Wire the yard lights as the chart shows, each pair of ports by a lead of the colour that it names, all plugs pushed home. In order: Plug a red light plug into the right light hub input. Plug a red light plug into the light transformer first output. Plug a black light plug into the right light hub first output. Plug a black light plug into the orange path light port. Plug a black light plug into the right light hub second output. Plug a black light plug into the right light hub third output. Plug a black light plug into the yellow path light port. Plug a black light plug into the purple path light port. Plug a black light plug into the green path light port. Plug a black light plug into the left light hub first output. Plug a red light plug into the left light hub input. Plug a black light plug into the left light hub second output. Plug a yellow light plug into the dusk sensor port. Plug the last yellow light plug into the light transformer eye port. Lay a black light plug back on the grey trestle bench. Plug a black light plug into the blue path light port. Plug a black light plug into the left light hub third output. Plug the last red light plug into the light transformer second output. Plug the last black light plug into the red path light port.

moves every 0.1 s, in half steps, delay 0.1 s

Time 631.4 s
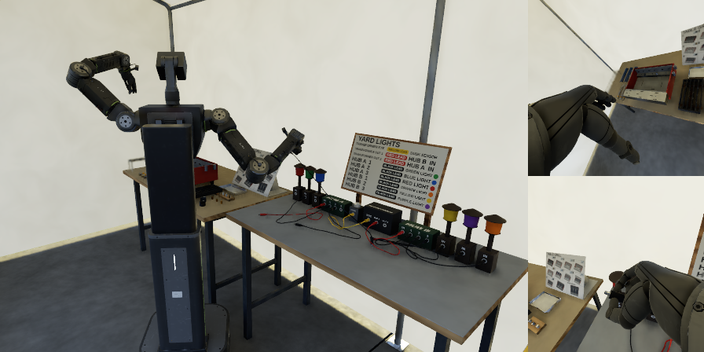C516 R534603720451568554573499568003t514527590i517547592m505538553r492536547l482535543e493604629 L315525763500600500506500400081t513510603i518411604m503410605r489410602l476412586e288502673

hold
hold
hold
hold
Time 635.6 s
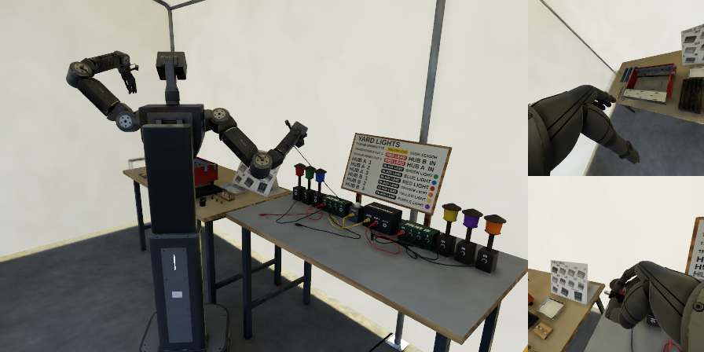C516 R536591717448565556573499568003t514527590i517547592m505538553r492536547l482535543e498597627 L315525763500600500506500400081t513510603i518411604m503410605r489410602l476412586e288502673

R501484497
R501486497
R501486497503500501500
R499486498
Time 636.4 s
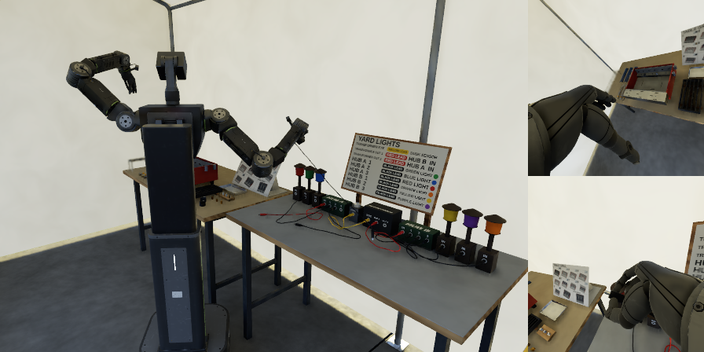C516 R537587717447563557573500568003t514527590i517547592m505538553r492536547l482535543e499596627 L315525763500600500506500400081t513510603i518411604m503410605r489410602l476412586e288502673

R500486500
R500484500
R498484501
R497484499501500502500
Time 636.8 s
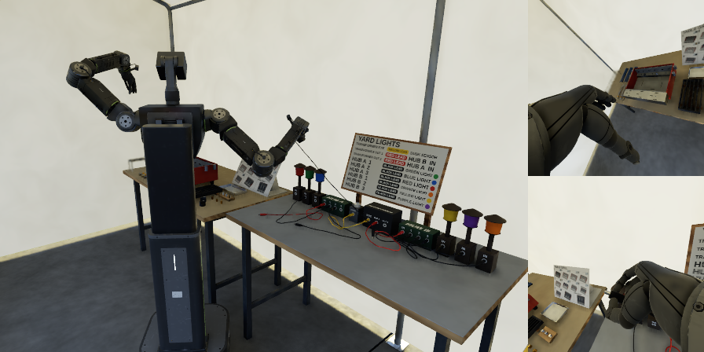C516 R537584717447562558573499568003t514527590i517547592m505538553r492536547l482535543e500595628 L315525763500600500506500400081t513510603i518411604m503410605r489410602l476412586e288502673

R497484499
R497484499
R497484499
R496484499503500501500
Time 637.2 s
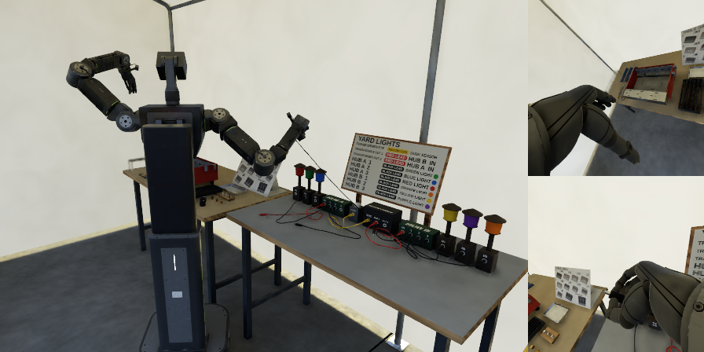C516 R537582717447562558573500568003t514527590i517547592m505538553r492536547l482535543e501594628 L315525763500600500506500400081t513510603i518411604m503410605r489410602l476412586e288502673

R497484499
R497484499e506486492
R497484499e507478487
R497484499e506476486
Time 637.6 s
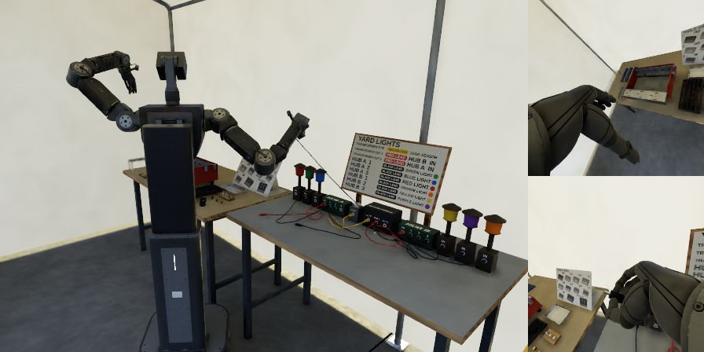C516 R537579717446561558573500568003t514527590i517547592m505538553r492536547l482535543e502593628 L315525763500600500506500400081t513510603i518411604m503410605r489410602l476412586e288502673

R497486499503500501500e505480490
R498486501
R498486501
R500484500
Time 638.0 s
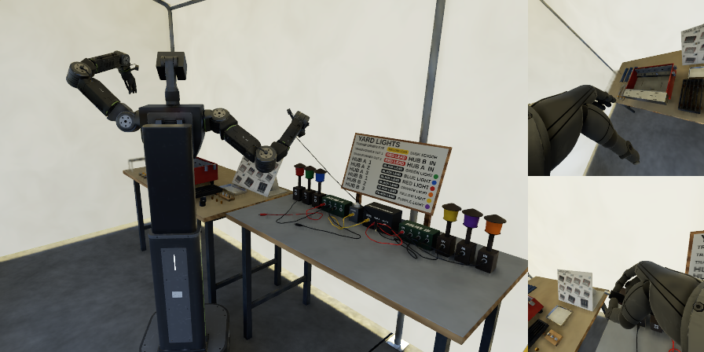C516 R537577717446560559573500568003t514527590i517547592m505538553r492536547l482535543e503590626 L315525763500600500506500400081t513510603i518411604m503410605r489410602l476412586e288502673

R499484498
R497484499501500502500
R496484499
R494484502
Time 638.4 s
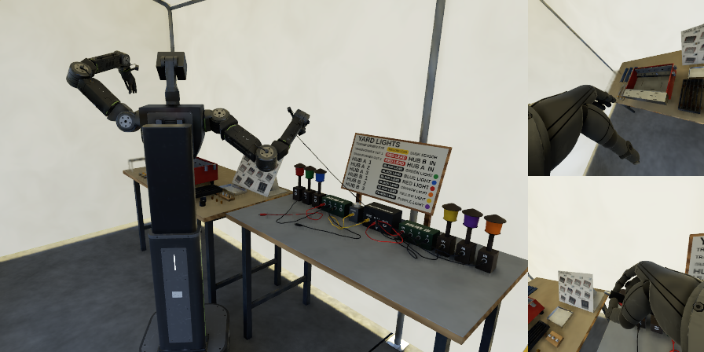C516 R537574717446560559573500568003t514527590i517547592m505538553r492536547l482535543e503589626 L315525763500600500506500400081t513510603i518411604m503410605r489410602l476412586e288502673

R494484502502500499500
R494484502
R496484501503500501500
R496484501
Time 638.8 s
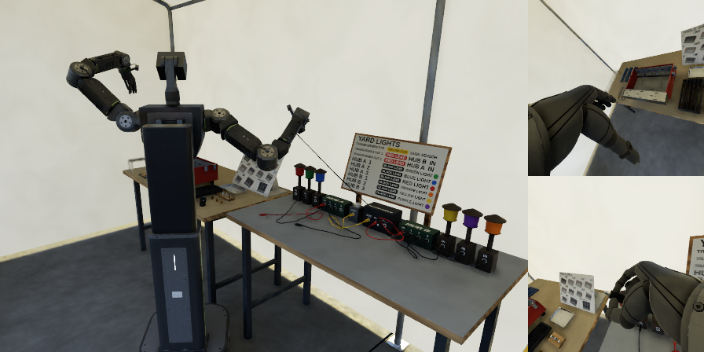C516 R537572717446559559573499568003t514527590i517547592m505538553r492536547l482535543e504588627 L315525763500600500506500400081t513510603i518411604m503410605r489410602l476412586e288502673

R496486501
R496486501
R496486501
R496484499
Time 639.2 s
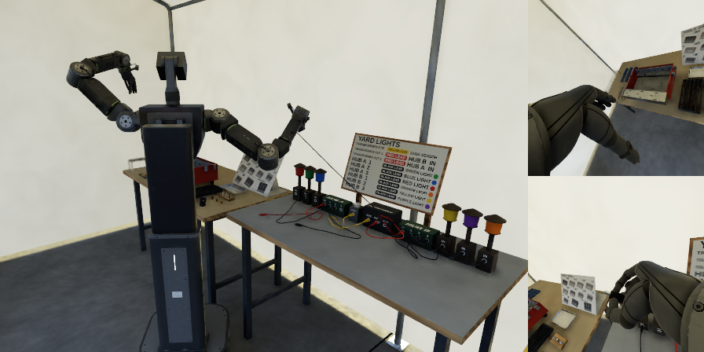C516 R536570717445558560573500568003t514527590i517547592m505538553r492536547l482535543e505587627 L315525763500600500505500400081t513510603i518411604m503410605r489410602l476412586e288502673

R497500499
hold
R497506499
hold
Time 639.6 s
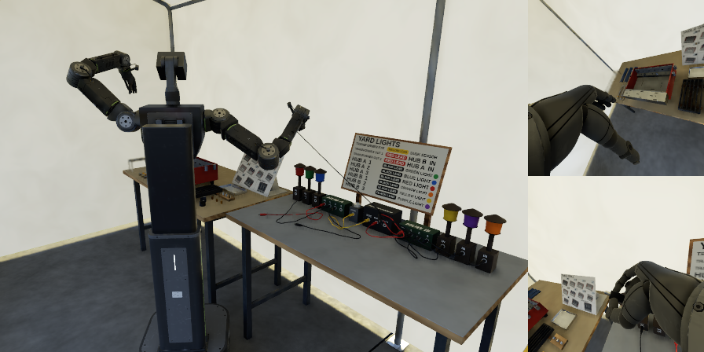C516 R537569717445558560573500568002t514527590i517547592m505538553r492536547l482535543e505587627 L315525763500600500506500400081t513510603i518411604m503410605r489410602l476412586e288502673

hold
hold
hold
hold
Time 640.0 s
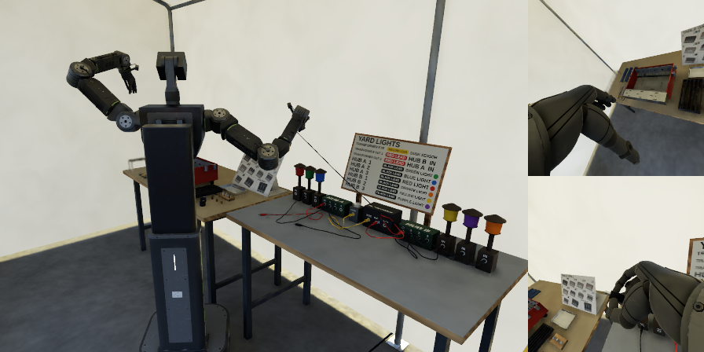C516 R537569717445558560573500568003t514527590i517547592m505538553r492536547l482535543e505587627 L315525763500600500506500400081t513510603i518411604m503410605r489410602l476412586e288502673

hold
hold
hold
hold
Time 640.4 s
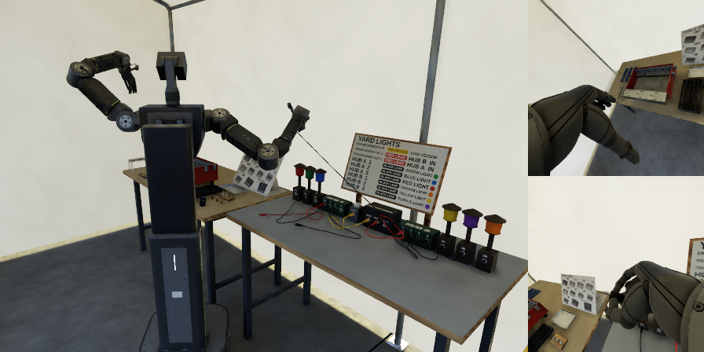C516 R537569717445558560573500568002t514527590i517547592m505538553r492536547l482535543e505587627 L315525763500600500506500400081t513510603i518411604m503410605r489410602l476412586e288502673

hold
hold
hold
hold
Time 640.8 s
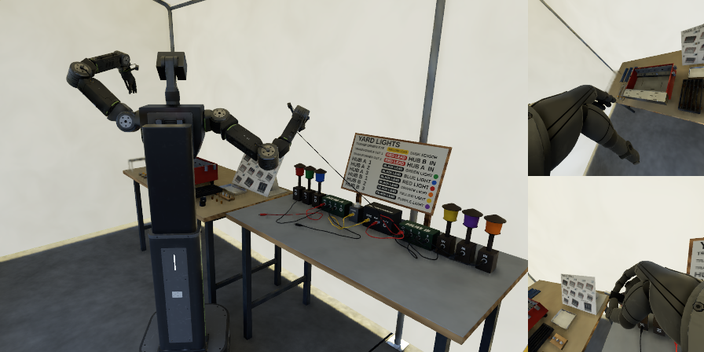C516 R537569717445558560573500568003t514527590i517547592m505538553r492536547l482535543e505587627 L315525763500600500506500400081t513510603i518411604m503410605r489410602l476412586e288502673

hold
hold
hold
hold
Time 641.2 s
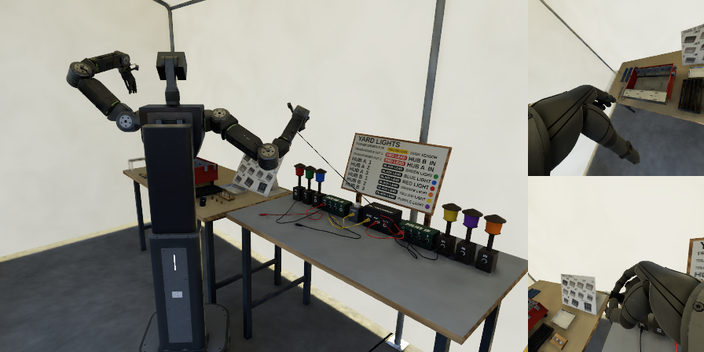C516 R537569717445558560573500568002t514527590i517547592m505538553r492536547l482535543e505587627 L315525763500600500506500400081t513510603i518411604m503410605r489410602l476412586e288502673

hold
hold
hold
Rt502510495i501492496
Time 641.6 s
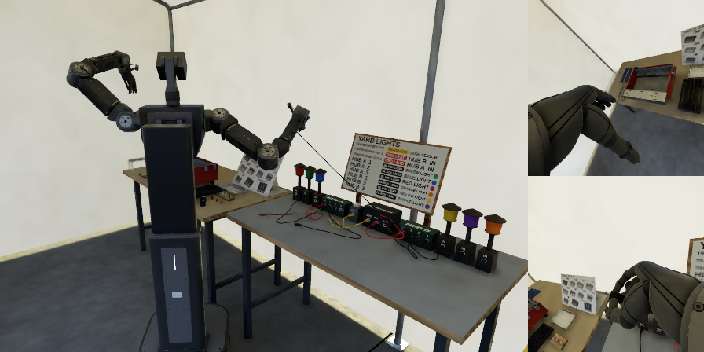C516 R537569717445558560573500568003t514527590i517547592m505538553r492536547l482535543e505587627 L315525763500600500506500400081t513510603i518411604m503410605r489410602l476412586e288502673

hold
hold
hold
hold
